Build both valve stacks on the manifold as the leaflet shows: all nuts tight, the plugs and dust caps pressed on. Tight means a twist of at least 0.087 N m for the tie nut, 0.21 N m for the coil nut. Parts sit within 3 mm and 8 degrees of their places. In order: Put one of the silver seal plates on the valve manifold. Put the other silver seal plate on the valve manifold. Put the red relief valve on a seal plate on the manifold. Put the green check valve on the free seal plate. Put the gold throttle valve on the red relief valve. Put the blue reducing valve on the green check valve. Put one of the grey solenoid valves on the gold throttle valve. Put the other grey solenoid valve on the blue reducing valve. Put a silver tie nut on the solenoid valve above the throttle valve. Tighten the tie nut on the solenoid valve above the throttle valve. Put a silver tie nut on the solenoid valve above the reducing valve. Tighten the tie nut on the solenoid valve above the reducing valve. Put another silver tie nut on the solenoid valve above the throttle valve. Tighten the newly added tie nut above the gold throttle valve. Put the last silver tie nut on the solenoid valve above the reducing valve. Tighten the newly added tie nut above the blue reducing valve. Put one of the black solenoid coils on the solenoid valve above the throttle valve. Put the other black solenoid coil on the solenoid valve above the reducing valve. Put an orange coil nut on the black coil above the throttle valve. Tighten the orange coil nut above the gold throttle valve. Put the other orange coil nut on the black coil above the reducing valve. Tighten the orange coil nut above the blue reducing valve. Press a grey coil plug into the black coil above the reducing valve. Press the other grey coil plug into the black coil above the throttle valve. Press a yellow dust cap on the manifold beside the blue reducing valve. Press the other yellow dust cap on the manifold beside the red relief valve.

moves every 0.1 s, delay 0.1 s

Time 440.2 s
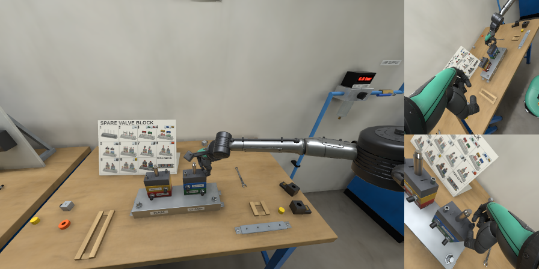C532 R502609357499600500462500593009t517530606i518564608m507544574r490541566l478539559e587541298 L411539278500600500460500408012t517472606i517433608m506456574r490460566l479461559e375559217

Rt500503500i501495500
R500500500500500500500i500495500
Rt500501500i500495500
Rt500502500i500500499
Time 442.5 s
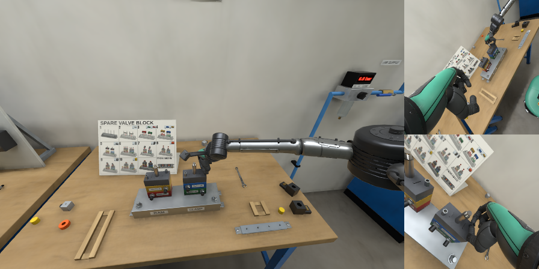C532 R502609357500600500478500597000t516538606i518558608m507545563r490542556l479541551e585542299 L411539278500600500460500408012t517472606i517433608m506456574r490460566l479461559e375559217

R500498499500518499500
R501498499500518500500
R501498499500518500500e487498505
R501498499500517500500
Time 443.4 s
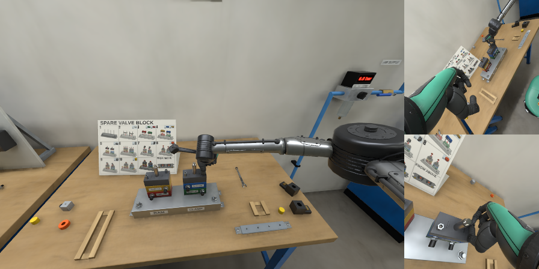C532 R502609357499600500513500599000t515538606i518558608m507545563r490543556l478542550e578542302 L411539278500600500460500408012t517472606i517433608m506456574r490460566l479461559e375559217

Rt500499500i500501500
hold
Rt500498500i499502500
Rt500497500i499502500
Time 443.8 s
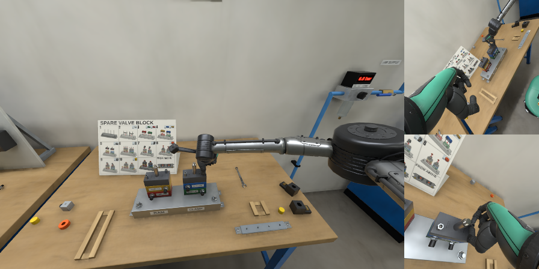C532 R502609357499600500513500599001t515536606i518560608m507545563r490543556l478542550e578542302 L411539278500600500460500408012t517472606i517433608m506456574r490460566l479461559e375559217

Rt500493500i499506500m500500502r500499502l500499501
Rt501492502i499507500m500499506r500497503l501497503
Rt502494501i500504500m500498507r500498506l500499504
Rt502498500m500499507r500499504l500499503
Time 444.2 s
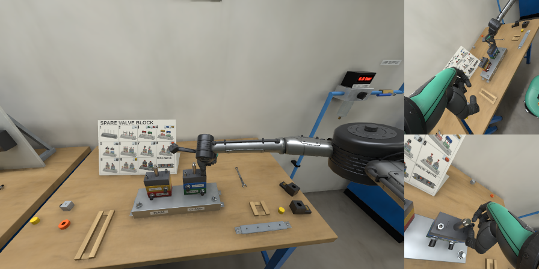C532 R502609357499600500513500599012t516528608i517567608m507543568r490540559l478540553e578542302 L411539278500600500460500408012t517472606i517433608m506456574r490460566l479461559e375559217

Rm500500505r500500503l500500505
Rt501500499r500501504
Rm500500502l501500504
hold
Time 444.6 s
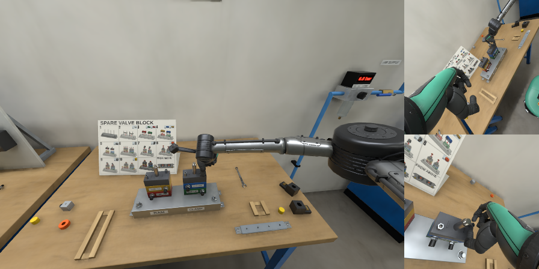C532 R502609357500600500513500599012t517528607i518566608m507543573r490541563l478539558e578542302 L411539278500600500460500408012t517472606i517433608m506456574r490460566l479461559e375559217

Rr500500502
hold
R500500500500495500500r500499501
R500500500500488500500
R500500500500480500500
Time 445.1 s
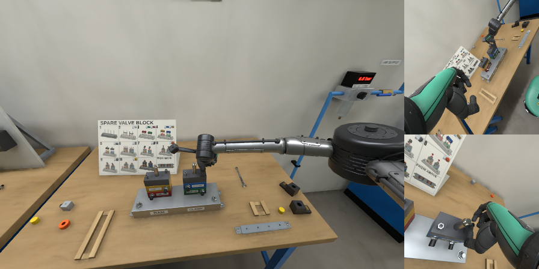C532 R502609357500600500508500600012t518528606i518566608m507543574r490540566l479540559e579542301 L411539278500600500460500408012t517472606i517433608m506456574r490460566l479461559e375559217

R500500501500473500500
R500500501500466500500e519496492
R500501500499460500500
R500500501499459501500
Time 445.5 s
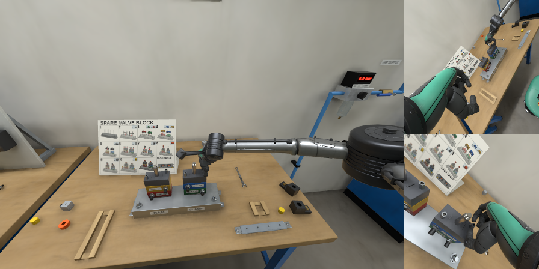C532 R502609357501600500467501594012t518528606i518566608m507543574r490540566l479540559e586541299 L411539278500600500460500408012t517472606i517433608m506456574r490460566l479461559e375559217

R500500501500459501500e509495496
R500499502501461502500
R500498503501464502500
R499498502500469501500
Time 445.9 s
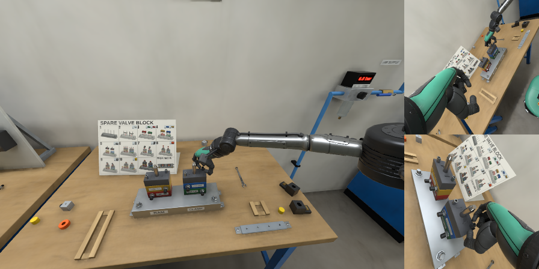C532 R502609358501600500421500561012t518528606i518566608m507543574r490540566l479540559e589541297 L411538278500600500460500408012t517472606i517433608m506456574r490460566l479461559e375559217

R499500501500474500500
R499500500500481500500
R500500500500488501500
R500499500500494501500
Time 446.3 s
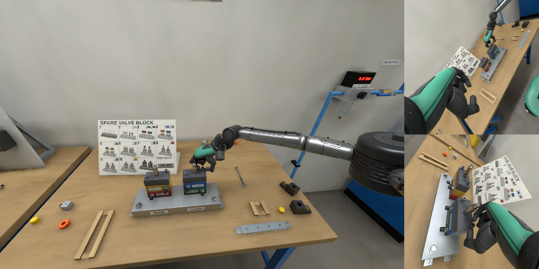C532 R501609358501600501405500531012t518528606i518566608m507543574r490540566l479540559e587546298 L411538278500600500460500408012t517472606i517433608m506456574r490460566l479461559e375559217

hold
hold
R500500500500501500500
R500500500500507500500
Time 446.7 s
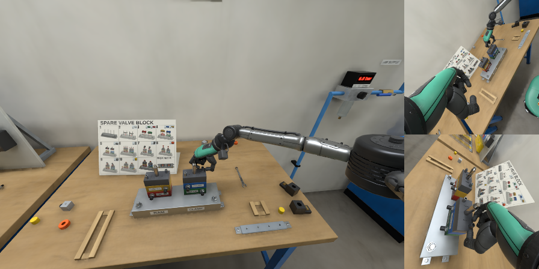C532 R501609358500600501404500529012t518528606i518566608m507543574r490540566l479540559e586546298 L411538278500600500460500408012t517472606i517433608m506456574r490460566l479461559e375559217

R500500499499514499500e503489499
R501499499499523499500
R501499499500530500500
R501500498500535500500e505492498
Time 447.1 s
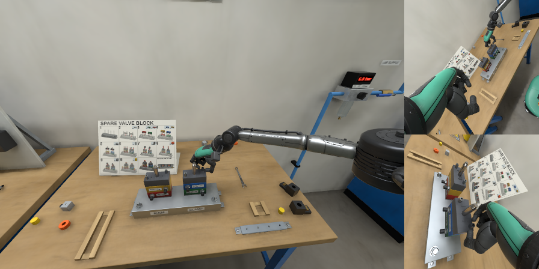C532 R502609358501600500417501556012t518528606i518566608m507543574r490540566l479540559e588541298 L411539278500600500460500408012t517472606i517433608m506456574r490460566l479461559e375560217

R501499498500537500500
R500499499500534500500
R500498500500528500500
R500499500500520500500
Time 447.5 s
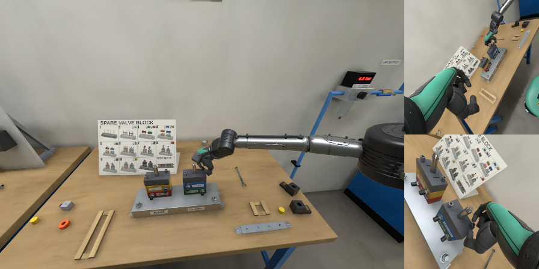C532 R502609357500600499452501588012t518528606i518566608m507543574r490540566l479540559e588540298 L411538278500600500460500408012t517472606i517433608m506456574r490460566l479461559e375559217

R500500500500512500500t500502500i500497500
R500500500500506499500t500505500i500495500
R500500500500502499500i500495500
R500500500i501495500
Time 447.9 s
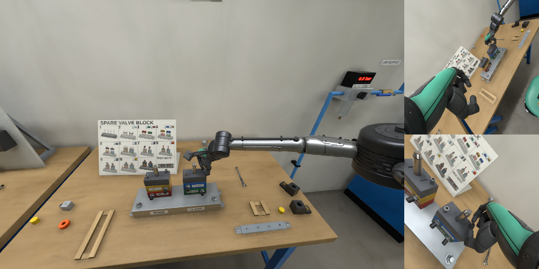C532 R502609358500600499462501593006t518532606i518562608m507543574r490540566l479540559e586540299 L411538278500600500460500408012t517472606i517433608m506456574r490460566l479461559e375559217

Ri501495500
Rt500501500i501495500
Rt500502500i500495500
Rt500503500i500500499
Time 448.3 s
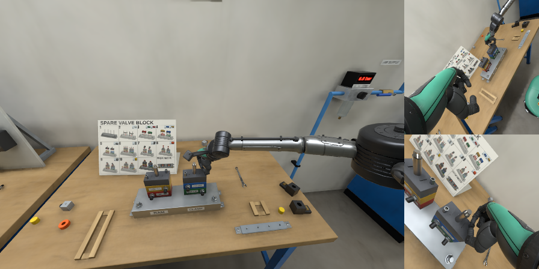C532 R502609358500600499462501593002t518534607i519558609m507543574r490540566l479540559e586540298 L411539278500600500460500408012t517472606i517433608m506456574r490460566l479461559e375559217

Rt500503500
Rt500499500i500498499
Rt501505496i502491496m500500499r500500499l500500499
Rt502513492i503484491m500500497r500500497l500500497
Rt502519488i504480486
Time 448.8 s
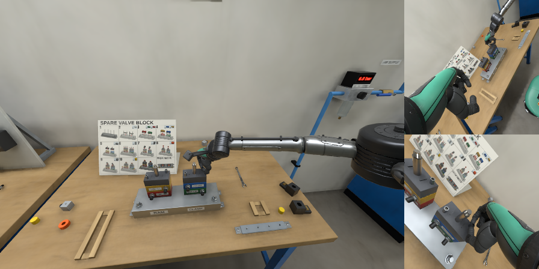C532 R502609358500600499462501593000t518536605i519557608m507543573r490540565l479540558e586540298 L411539278500600500460500408012t517472606i517433608m506456574r490460566l479461559e375559217

Rt502518489m500500497r500500497
Rm500500497r500500497l501501498
Rm500500497l501501498
Ri504480486m500500497r500500497l501501498
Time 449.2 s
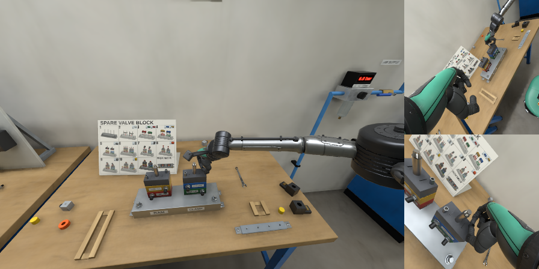C532 R502609358500600500462500593000t518536606i519557608m507543569r490540561l479540555e586540298 L411539278500600500460500408012t517472606i517433608m506456574r490460566l479461559e375559217

Rm500500497r500500497l500500498
hold
Rm500500497r500501498l500500498
R500500498500506500500
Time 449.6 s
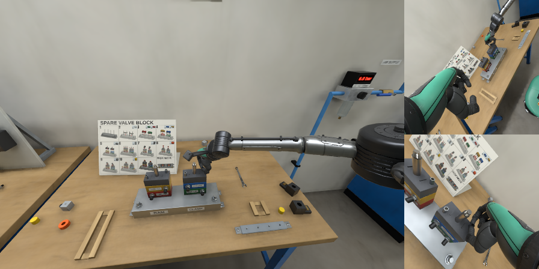C532 R502609358500600500462500593000t518536606i519557608m507543566r490540558l479540553e586540298 L411539278500600500460500408012t517472606i517433608m506456574r490460566l479461559e375559217

R500500497500513500500
R500500497500517500500m500501499r499501499l500501499
R500500497500518500500
R500500496500518500500
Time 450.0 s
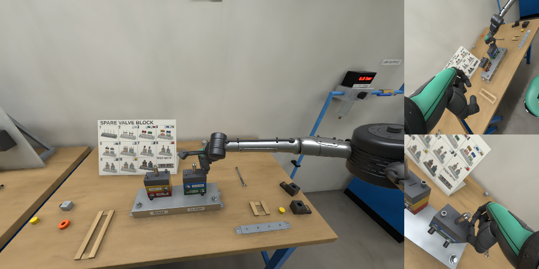C532 R502609357500600500483500598000t516537606i519557608m507544564r490541557l478541552e584541299 L411539278500600500460500408012t517472606i517433608m506456574r490460566l479461559e375559216

R501500496500518500500m500501499r500501499e487499505
R501500496500519500500
R501500497500518499500
R500500497499512499500
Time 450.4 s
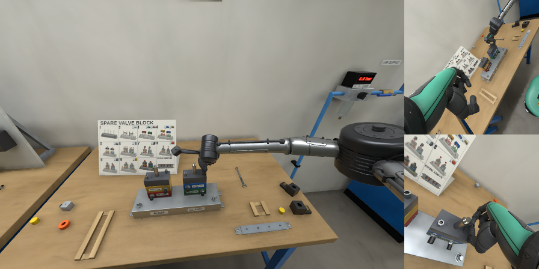C532 R502609357500600501508499600000t515537606i519557609m507545563r490542556l478542551e579542301 L411539278500600500460500408012t517472606i517433608m506456574r490460566l479461559e375559216

hold
hold
R501499499500500500500
hold
hold
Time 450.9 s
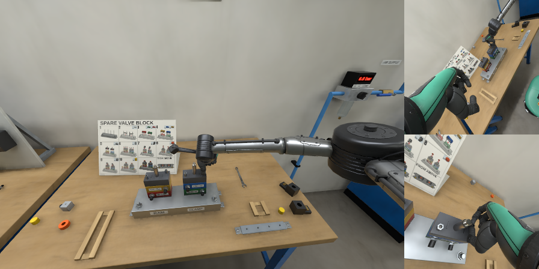C532 R502609357500600500512500599000t515536606i519557609m507545563r490542556l478542551e577542302 L411539278500600500460500408012t517472606i517433608m506456574r490460566l479461559e375559217

Rt506518489i504479485r500501499
R500499499500500500500
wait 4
Rt504510495i502489493
Rt501500500i500499500
Rt500499500i500501500
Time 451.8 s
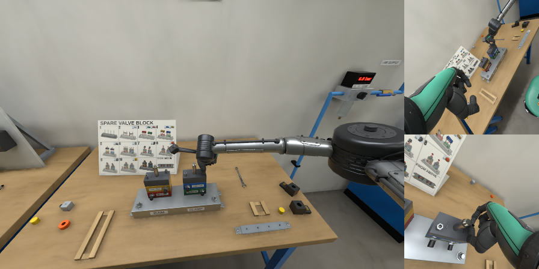C532 R502609357500600500512500599000t516536606i521557609m507545563r490543556l478542551e577542302 L411539278500600500460500408012t517472606i517433608m506456574r490460566l479461559e375559217

R499500500t499498500i499502500
R500500500t499497500i499502500
Rt500497501i499503500
Rt500492501i498508499m500499504r500499504l500499502
